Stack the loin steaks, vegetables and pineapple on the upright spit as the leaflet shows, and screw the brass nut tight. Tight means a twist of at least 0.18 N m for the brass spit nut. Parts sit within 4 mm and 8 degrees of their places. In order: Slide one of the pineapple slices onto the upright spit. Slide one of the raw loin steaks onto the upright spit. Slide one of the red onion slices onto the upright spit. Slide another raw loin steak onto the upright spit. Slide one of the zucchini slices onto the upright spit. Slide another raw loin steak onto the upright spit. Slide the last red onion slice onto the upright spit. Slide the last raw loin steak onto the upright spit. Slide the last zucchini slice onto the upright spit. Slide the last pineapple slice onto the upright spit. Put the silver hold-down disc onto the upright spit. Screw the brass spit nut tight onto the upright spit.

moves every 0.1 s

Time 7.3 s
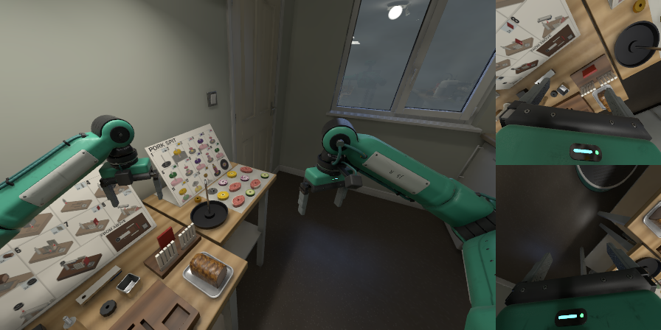C529 R555591350500600500404500473110e632575317 L421591357500600500596500527110e373574287 E484529

R500499499 L500499499
R500496499 L500497499
R499490498e498492502 L500490498e501491501
R499482498e498484502 L499482498e501483501
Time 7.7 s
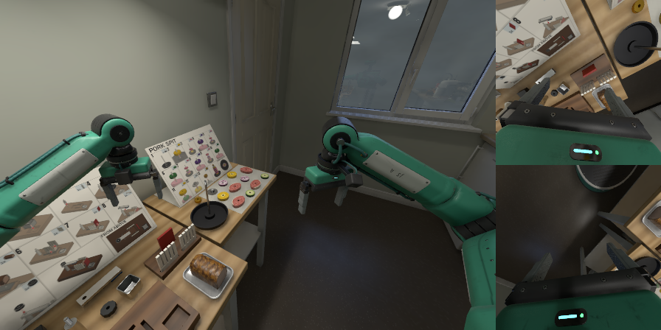C529 R555591349500600500404500473110e632576317 L421590357500600500596500527110e373575287 E484529

R499475498e498480502 L499475498e501478501
R500473498e497478503 L500474498e502477502
R499477499e498480502 L500477499e502479502
R500480500e498481501 L499479499e501480501
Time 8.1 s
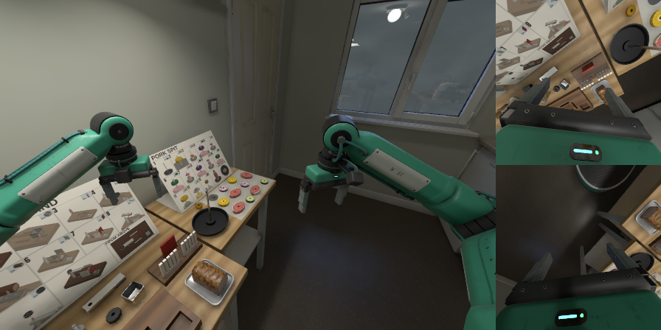C529 R555590350500600500404500473110e632576317 L421589357500600500596500527110e374574287 E484529

R499478499e499479501 L499478499e501479501
R499479498e499479501 L500480498e501480501
R500486498e500483500 L500486498e501485499
R500494499 Le500491500
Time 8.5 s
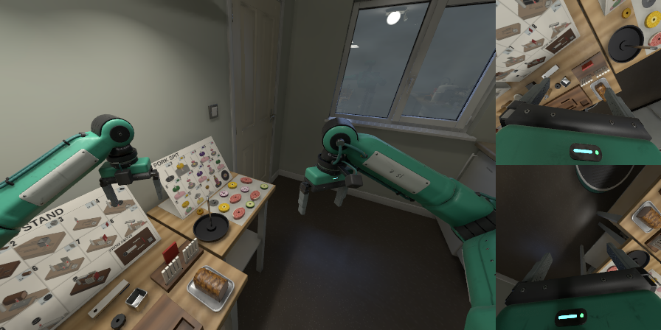C529 R555591350500600500404500473110e632576317 L421591357500600500596500527110e373575287 E484529

hold
hold
hold
hold
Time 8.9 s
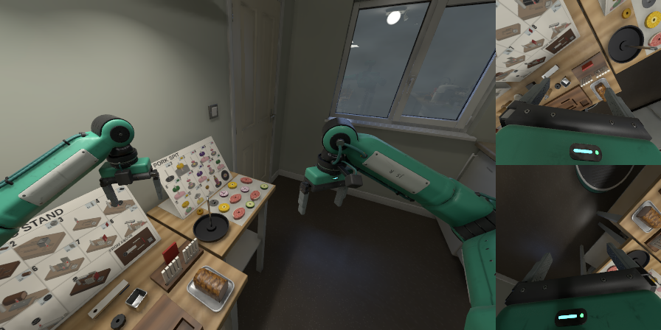C529 R555591350500600500404500473110e632576317 L421590357500600500596500527110e373573287 E484529

hold
B501496502
B504491506
B507485510
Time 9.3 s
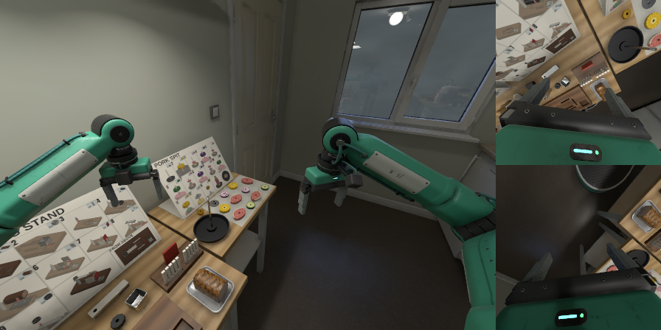C529 R555591350500600500404500473110e632576317 L421590358500600500596500527110e373573288 E484529

B509479513
B511473517
B513468521
B515463524
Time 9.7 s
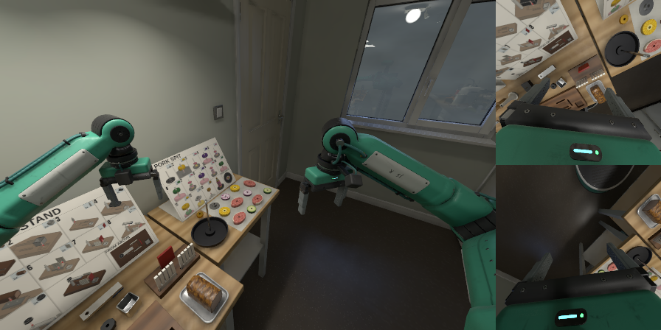C529 R555591350500600500404500473110e632576315 L421590357500600500596500527110e372573287 E484529

B517458527
B520453530
B522449533
B523446535
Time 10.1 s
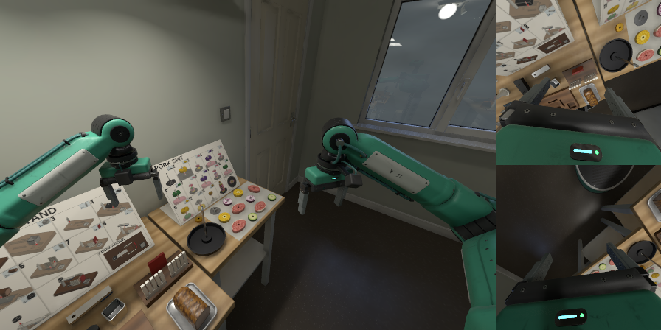C529 R555591350500600500404500473110e631576314 L421590358500600500596500527110e372573287 E484529

B525443537
B526440539
B527437540
B528435541
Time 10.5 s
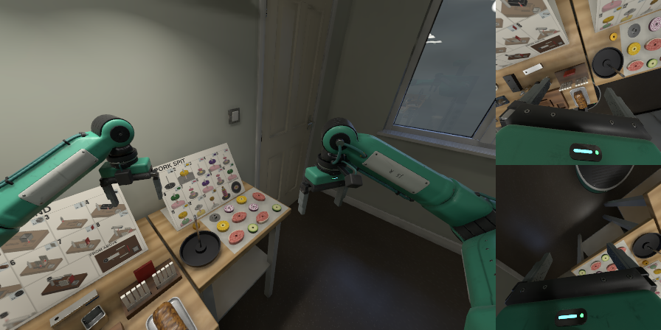C529 R555591350500600500404500473110e631576313 L421590357500600500596500527110e371573287 E484529

B529434543
B530433544
B530433543
B529433543
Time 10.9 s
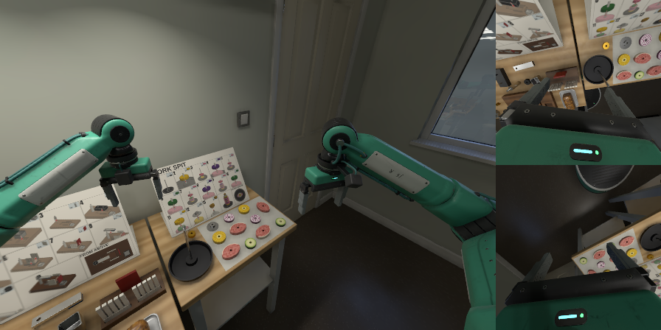C529 R555591350500600500404500473110e630576313 L421590357500600500596500527110e371573287 E484529

B529434543
B529435543
B528436541
B527438540
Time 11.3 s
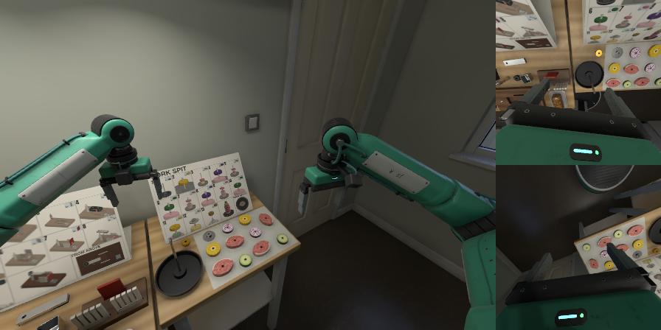C529 R555591350500600500404500473110e630576313 L421590357500600500596500527110e371573287 E484529

B526441539
B524444536
B522447534
B521451532
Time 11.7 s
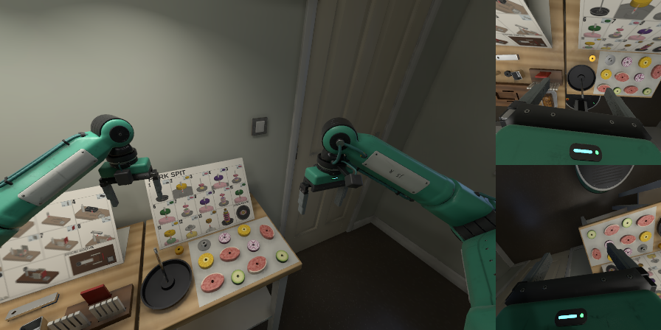C529 R555591349500600500404500473110e631575314 L421590357500600500596500527110e371573286 E484529

B519455529
B517460525
B515465522
B513470519
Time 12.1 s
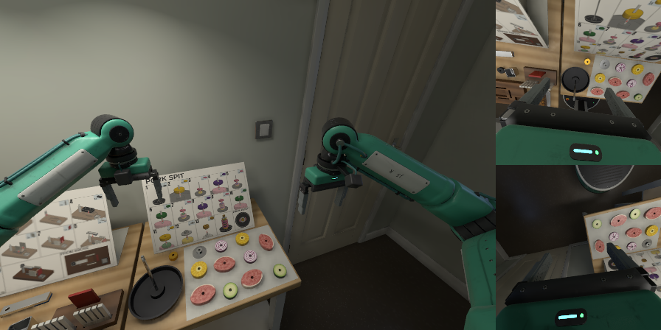C529 R554591349500600500404500473110e631575315 L421590357500600500596500527110e372573286 E484529

B510475516
B507481513
B505487509
B503493504
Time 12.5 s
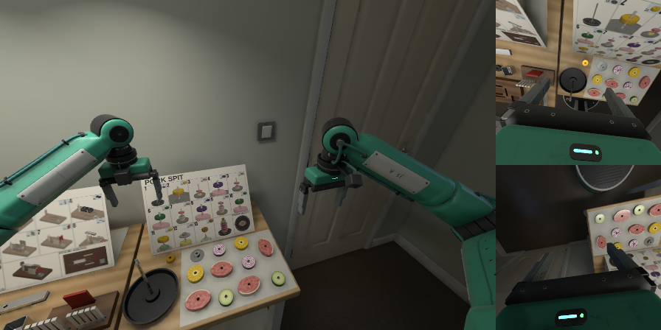C529 R554591349500600500404500473110e631575316 L421590357500600500596500527110e372573286 E484529

hold
hold
hold
hold
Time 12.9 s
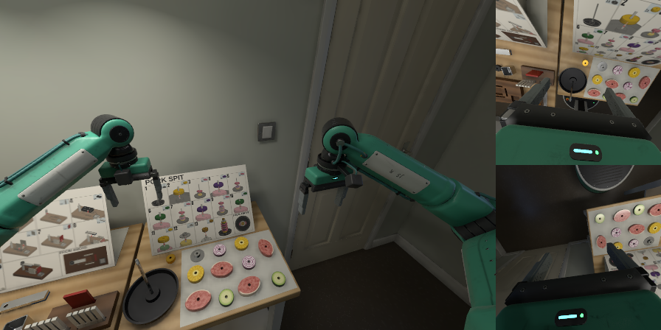C529 R555591350500600500404500473110e632575317 L421590357500600500596500527110e373573287 E484529

hold
E506507
E526528
E552557
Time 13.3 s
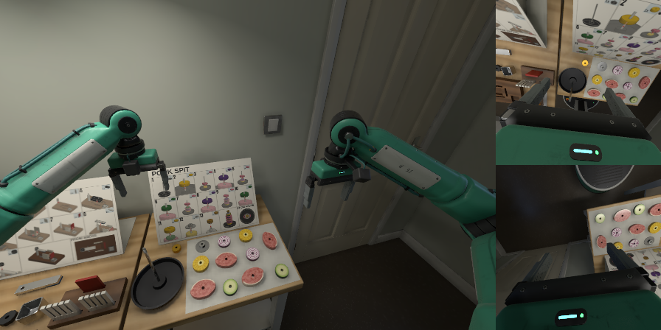C532 R562589347500600500402500478110e637574310 L428589362500600500598500522110e377572294 E487532

E572578
E573580
E554560
hold
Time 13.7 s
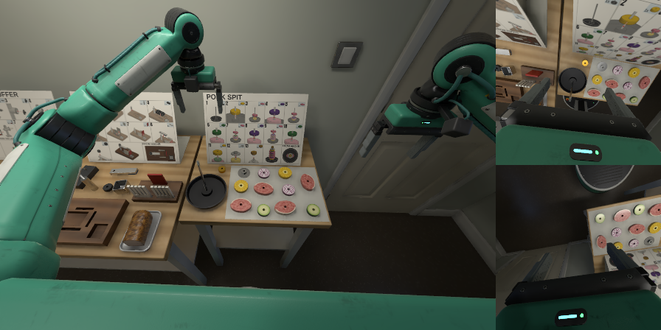C549 R590583331500600500400500504110e654568275 L465583379500600500600500496110e398566327 E502549

hold
hold
hold
hold
hold
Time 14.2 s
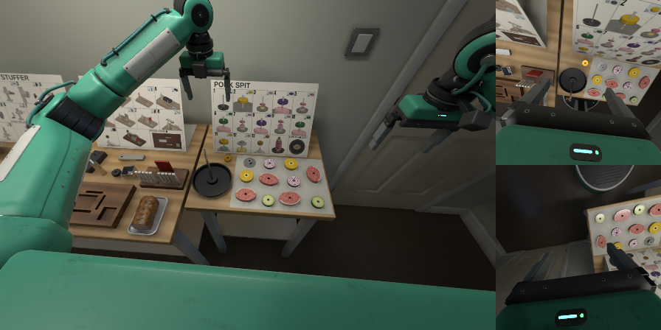C552 R594582327500600500400500508110e655567270 L472582382500600500600500492110e402565332 E505552

R493502500499502501500e498498505 L496499498
R487506502498506502496e498494507 L492500498500501500500e493494497
R480510505497509504500e496491510 L489500498500502500500e489490496
R473513506496512506497e495491512 L486500498500502500500e488492495
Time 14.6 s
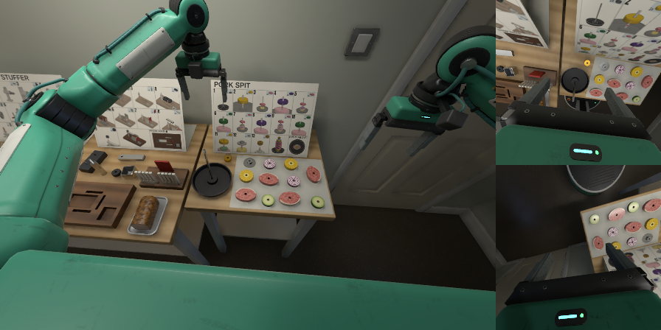C552 R588586329495600496402496518103e655565272 L469582381500600500600500490110e399563331 E505552

R470516507495514507500e494492514 L484501497500502500500e486492493
R469518508494515507496e492497517 L481501497500503500500e483488491
R467518508494516507500e489505519 L478501496500504500500e478488490
R466517508494516507497 L475502496500504500500e478488488
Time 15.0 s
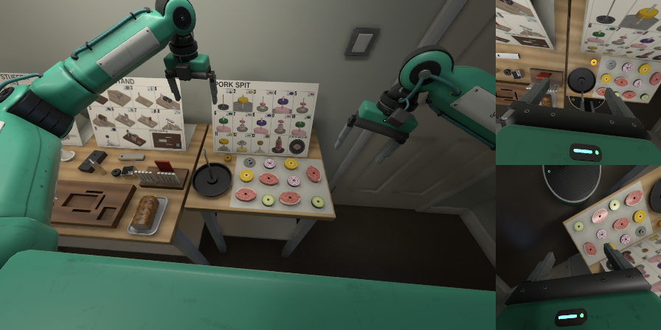C552 R574594333483598489410489541096e652564278 L460583380500600500599500485110e391558327 E505552

R466516508495516507500 L475501496500504500500
R466518507495515507497 L475501496500504500500
R467517508494515507500 L475502496500504499500
R467517509494516507496e492509511 L475502496500504500500e479477484
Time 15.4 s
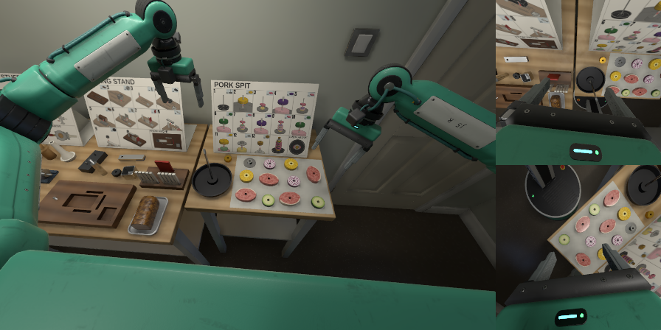C552 R560602337471595486423485562089e647569285 L450585379500600500598500479110e383557322 E505552

R466517509495516507500e487515514 L475502497500504500500e480475484
R467516508495515507497e486519514 L474500497500504500500
R468516509494515507500 L474503496500504500500
R468515511495516507497 L474501497500504500500
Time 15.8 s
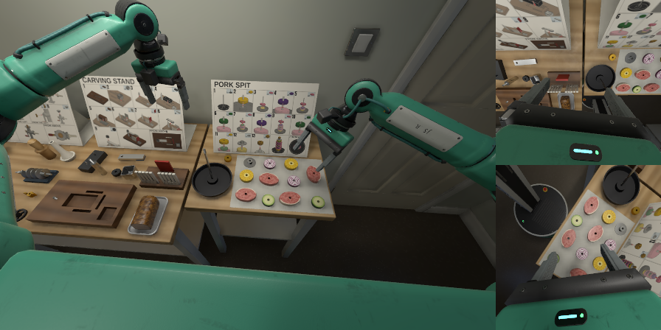C552 R546609342458590486441485580083e641575291 L438585378500600500596500473110e374551315 E505552

R468516510495516507500 L474501496500504500500
R469516509495515508497 L475501495500504500500
R469517510495515508500 L476501495500504500500
R469517512495516507496 L476502496500504500500
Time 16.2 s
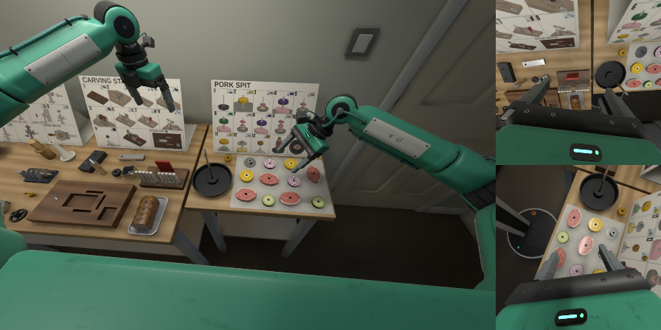C552 R532617347446583490463487592076e636583295 L428586377500600500594500467110e368552309 E505552

R468517512494516507500 L476502497500504500500
R468517511494516507497 L478501497500504500500
R469517510495516507500 L480501496500503501500
R471517510495515507497 L482501496500503501500e494498493
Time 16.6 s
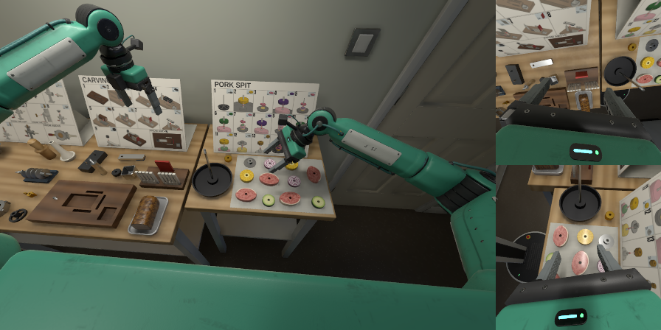C552 R518625352436577497487493599070e629591298 L418588376500600500593500462110e364554304 E505552

R473516509495514507500 L486500497
R475514509496513506500 L489500498500502500500
R481511506497511505500 L491500498
R488506504498507503500 L494499498500501500500
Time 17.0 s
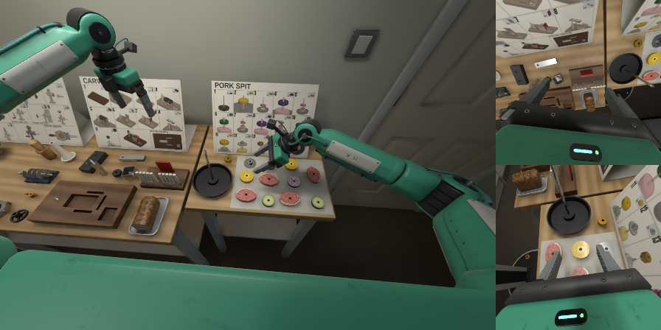C552 R508632356430571504505500600070e623598299 L413589375500600500591500460110e361554301 E505552

R495503501
R499500499500501501500
hold
hold
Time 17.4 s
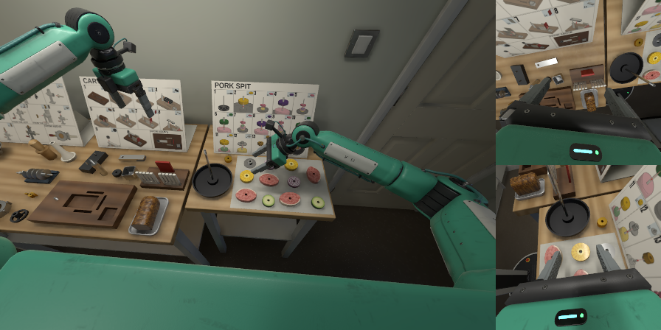C552 R507632356429571505507500600070e622599299 L413589375500600500591500459110e361554301 E505552

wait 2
R501498499 L501498498
R502498498 L502498497
hold
R501499499
hold
